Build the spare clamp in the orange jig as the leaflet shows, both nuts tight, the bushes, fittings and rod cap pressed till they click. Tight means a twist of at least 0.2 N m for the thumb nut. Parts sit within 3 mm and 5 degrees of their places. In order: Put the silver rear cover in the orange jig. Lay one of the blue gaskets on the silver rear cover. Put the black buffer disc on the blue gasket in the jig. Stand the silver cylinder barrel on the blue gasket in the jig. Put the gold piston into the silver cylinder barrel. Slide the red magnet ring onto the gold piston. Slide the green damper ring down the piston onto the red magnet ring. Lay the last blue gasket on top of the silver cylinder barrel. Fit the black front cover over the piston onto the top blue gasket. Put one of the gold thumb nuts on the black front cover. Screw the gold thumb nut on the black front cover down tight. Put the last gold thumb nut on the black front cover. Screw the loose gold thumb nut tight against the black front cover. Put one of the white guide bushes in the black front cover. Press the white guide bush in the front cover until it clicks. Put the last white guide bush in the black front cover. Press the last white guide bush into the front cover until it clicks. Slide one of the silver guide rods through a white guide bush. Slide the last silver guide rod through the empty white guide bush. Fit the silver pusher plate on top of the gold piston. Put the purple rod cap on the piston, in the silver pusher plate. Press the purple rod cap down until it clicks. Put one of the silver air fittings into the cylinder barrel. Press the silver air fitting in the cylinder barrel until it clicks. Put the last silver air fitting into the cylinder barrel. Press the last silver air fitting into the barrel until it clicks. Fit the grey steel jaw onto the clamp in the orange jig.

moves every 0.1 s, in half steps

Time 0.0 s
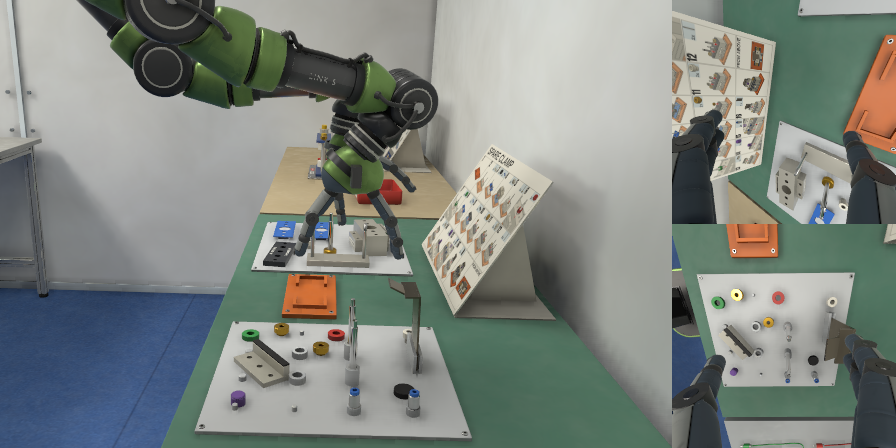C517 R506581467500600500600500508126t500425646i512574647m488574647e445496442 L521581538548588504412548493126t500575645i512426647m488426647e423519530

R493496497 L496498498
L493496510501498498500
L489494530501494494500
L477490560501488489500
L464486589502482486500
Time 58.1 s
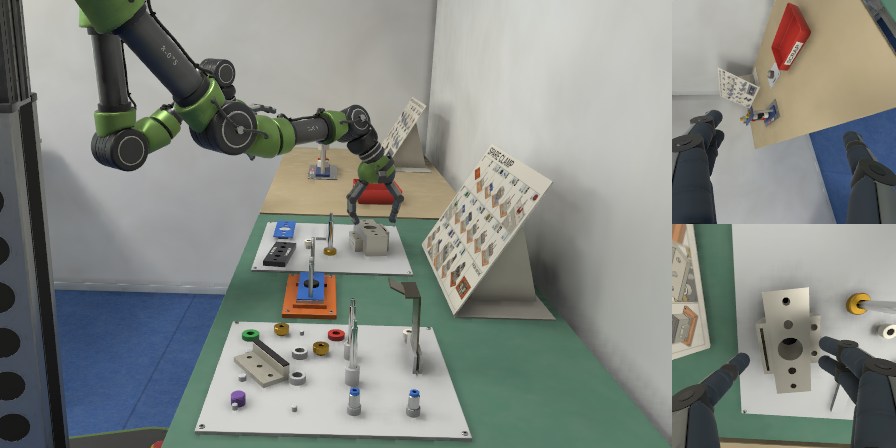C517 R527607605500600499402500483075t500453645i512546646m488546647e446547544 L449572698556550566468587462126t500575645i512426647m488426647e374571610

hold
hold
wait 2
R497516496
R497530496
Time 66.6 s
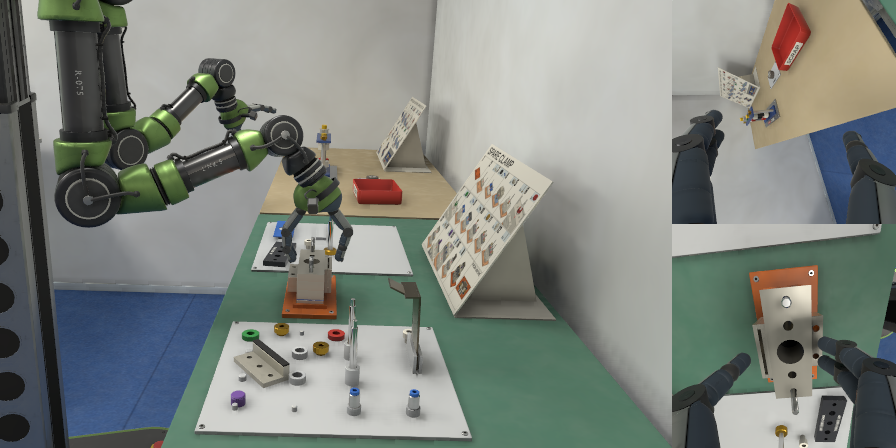C517 R493604527500600500400500501073t500454645i512545647m488545647e396571500 L449571698556550566468587462126t500575645i512426647m488426647e374571610

R500476498
hold
hold
hold
hold
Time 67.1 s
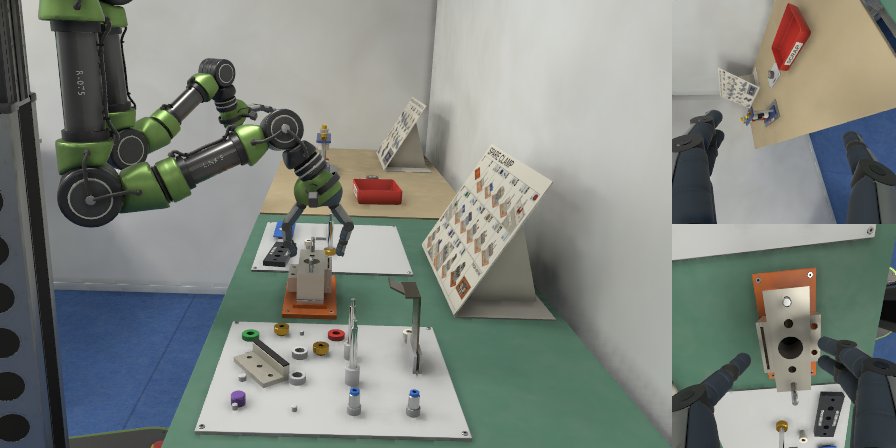C517 R493602527500600500400500501073t500454645i512545647m488545647e397571500 L449571698556550566468587462126t500575645i512426647m488426647e374571610

R500496524t500509500i500491500m500492499
R503492552500502500500t500513500i500488500m500489499
R508486586t500513501i500488500m500488500
R512482610t500512500i500488500m500488500
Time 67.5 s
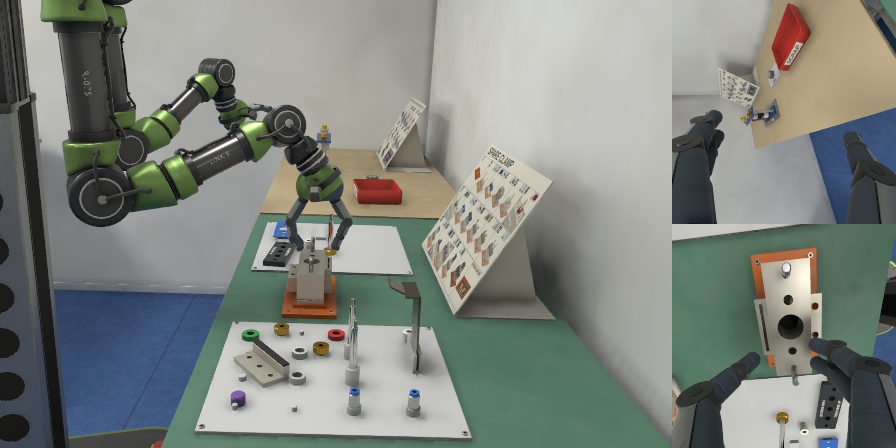C517 R494601536500600500400500502050t500467645i512534647m488535646e400571501 L449571698556550566468587462126t500575645i512426647m488426647e374571610

R515480625t500512500i500488500m500488500
R514478634502502500500t500510500i500488500m500488500
R514478634t500505500i500495500m500495500
R512478634t500503500i500496500m500495500
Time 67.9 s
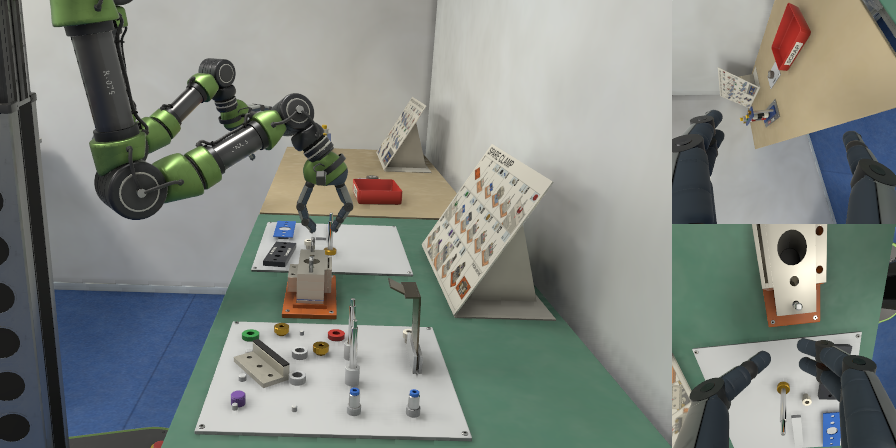C517 R497597557500600500400500503029t500477645i512523647m488523647e411570509 L449571698556550566468587462126t500575645i512426647m488426647e374571610

R514478634500502500500t500504499i500497499
R514478634t500510497i500492498m500493498
R514478632t500503499i500497499m500498499
R513480626502502500500t500498501i500501501m500500501
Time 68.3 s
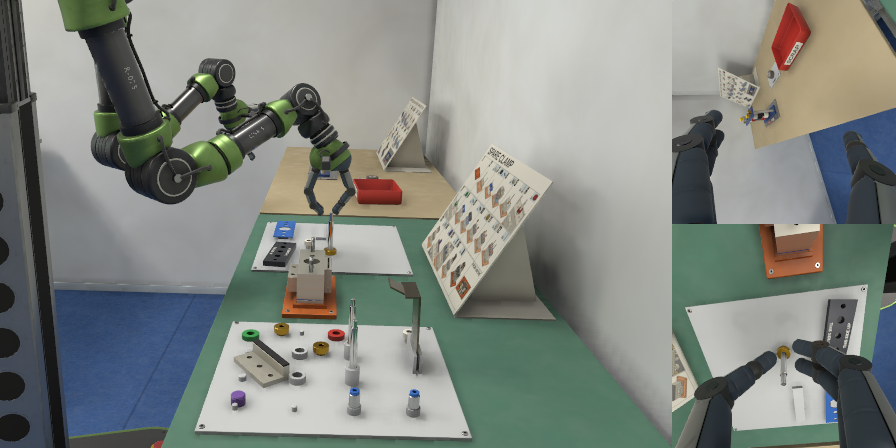C517 R499594579500600499400500503018t500483644i512518645m488519645e421566521 L449571698556550566468587462126t500575645i512426647m488426647e374571610

R508492602m500502501
R507504572
R503508538
Rt500499500
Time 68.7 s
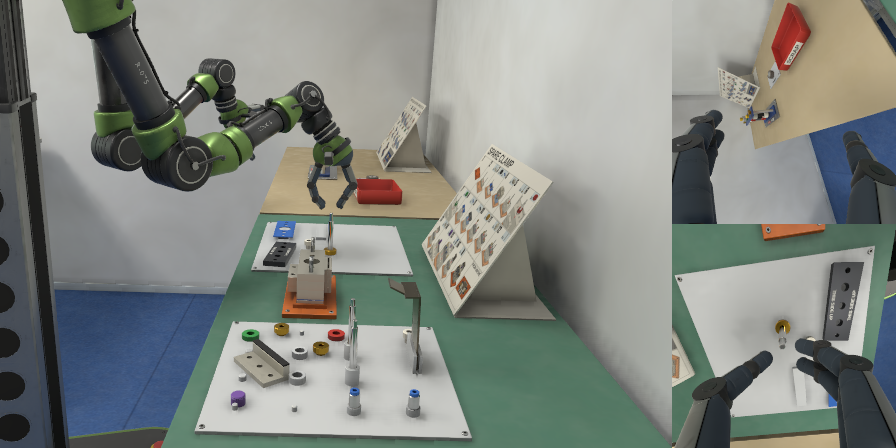C517 R500595591500600500400500504025t500479645i512520647m488521646e426562530 L449572698556550566468587462126t500575645i512426647m488426647e374571610

hold
hold
hold
hold
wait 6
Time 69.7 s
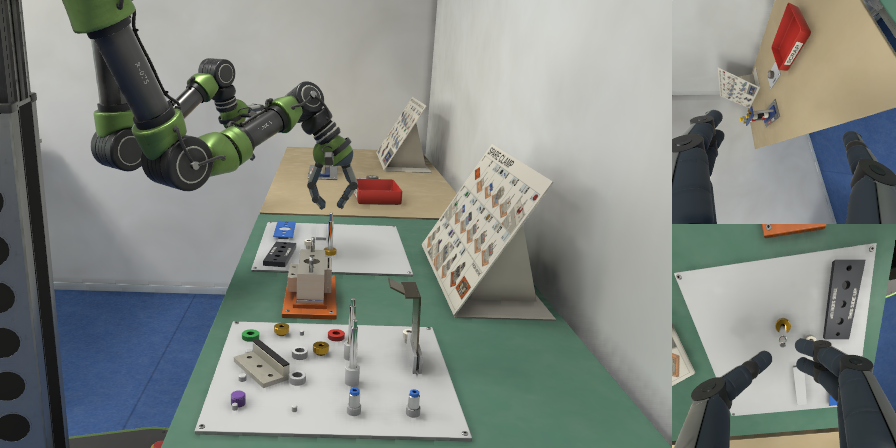C517 R500595591500600500400500504025t500478645i512520647m488521646e426562530 L449571698556550566468587462126t500575645i512426647m488426647e374571610

R497516496
R497532496
R497550496
R500556498
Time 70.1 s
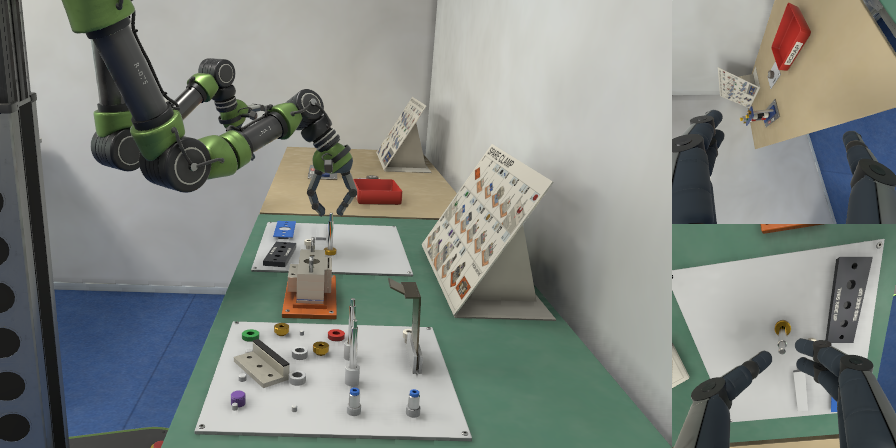C517 R500600591500600500400500504025t500478645i512520647m488521646e426563530 L449571698556550566468587462126t500575645i512426647m488426647e374571610

R500552498
R500540498
R498524498
hold
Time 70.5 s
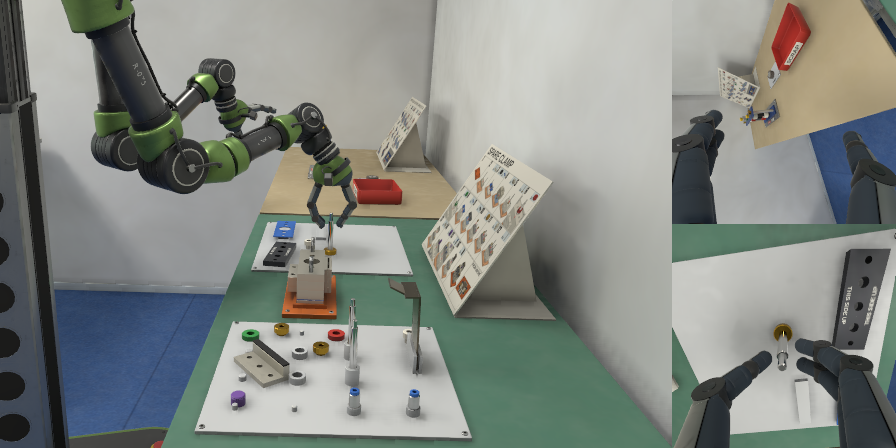C517 R500607591500600500400500504025t500478645i512520647m488521646e425563529 L449571698556550566468587462126t500575645i512426647m488426647e374571610

hold
hold
hold
Rt500509500i500488500
hold
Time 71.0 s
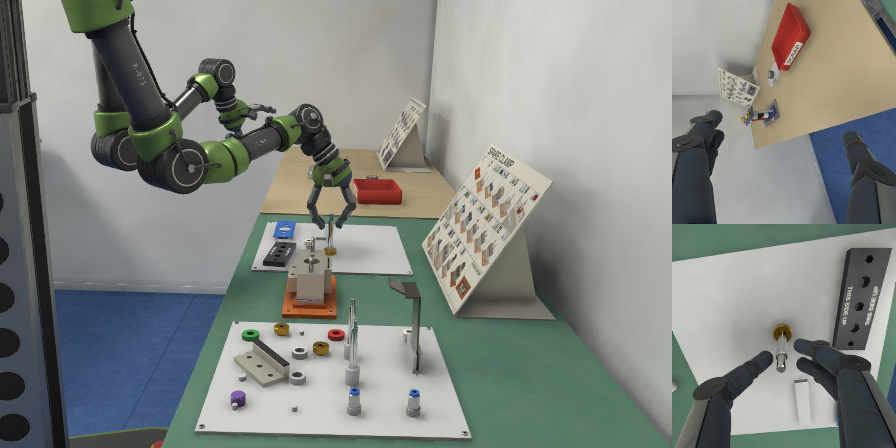C517 R500607591500600500400500504020t500482646i512516647m488521646e425563529 L449571698556550566468587462126t500575645i512426647m488426647e374571610

Rt500508500
hold
Rt500502500i500497499
Rt500504499i500495498
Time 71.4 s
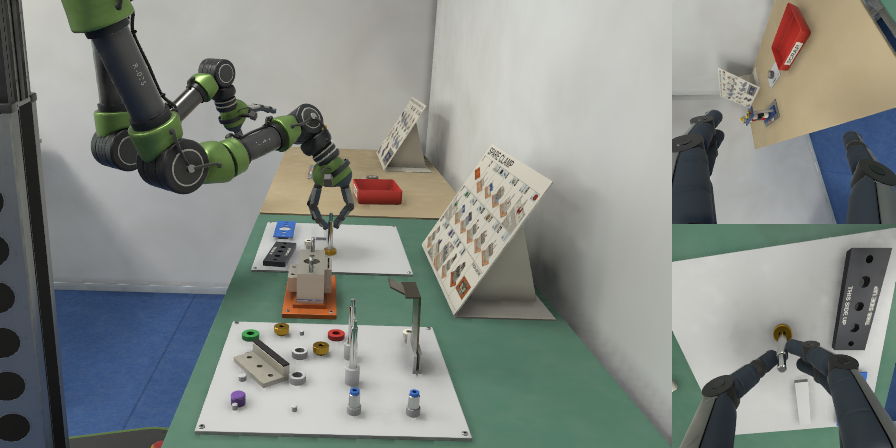C517 R500607591500600500400500504012t500486646i512510647m488521646e425563529 L449571698556550566468587462126t500575645i512426647m488426647e374571610

Rt500505499i500493498
Rt500506499i500491497
Rt500506499i500489497
Rt500506498i500488496
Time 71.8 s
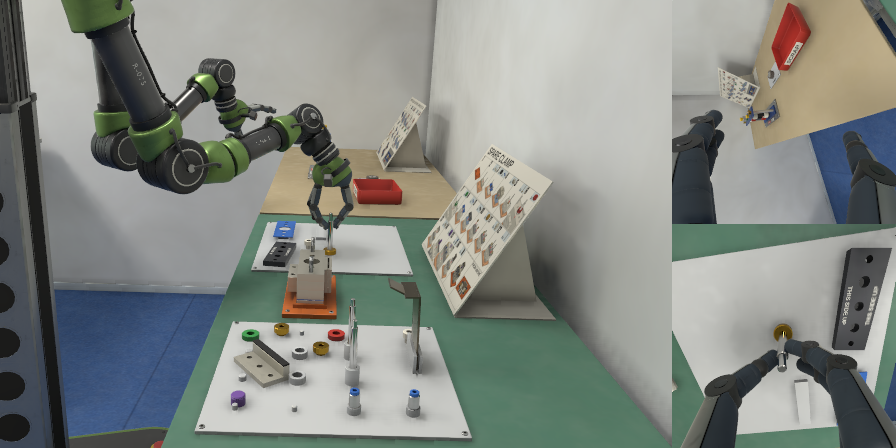C517 R500607591500600500400500504010t500488646i512509647m488521646e425563529 L449571698556550566468587462126t500575645i512426647m488426647e374571610

Ri500487495
hold
hold
R499478492
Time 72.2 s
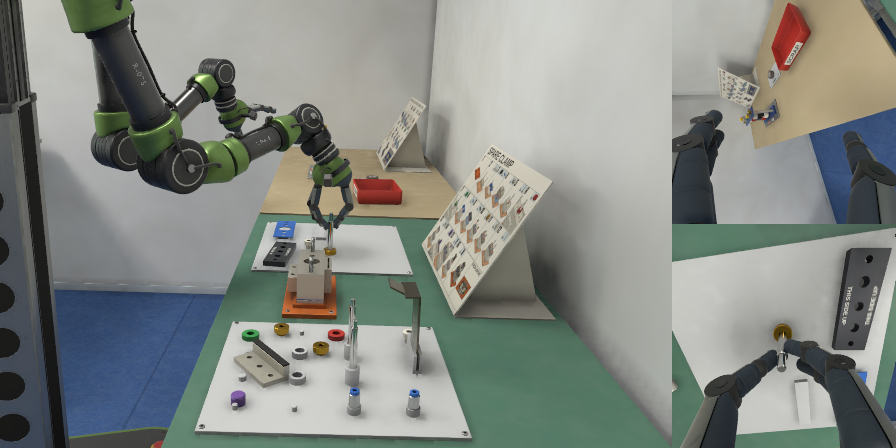C517 R500607591500600500400500504010t500487646i512509648m488521646e425563529 L449571698556550566468587462126t500575645i512426647m488426647e374571610

R497456482
R493434450
R487424419
R482422389
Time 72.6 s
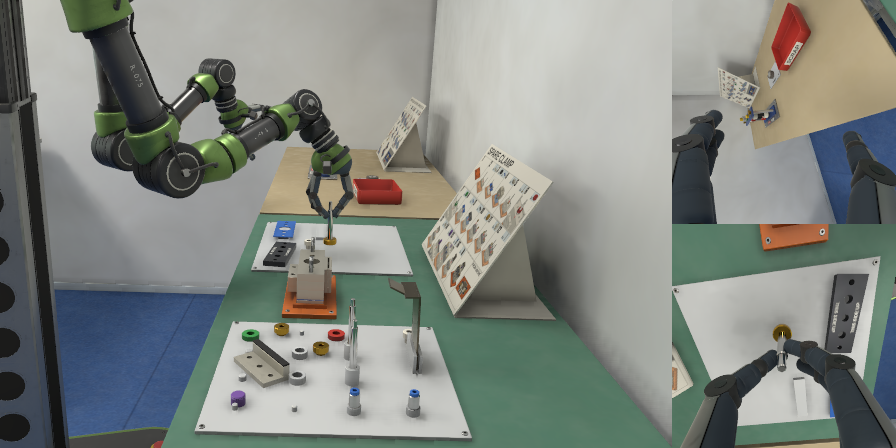C517 R499597583500600500400500504010t500487646i512508648m488521646e424564526 L449572698556550566468587462126t500575645i512426647m488426647e374571610

R477424374
R476426368
R476428366
R478430366
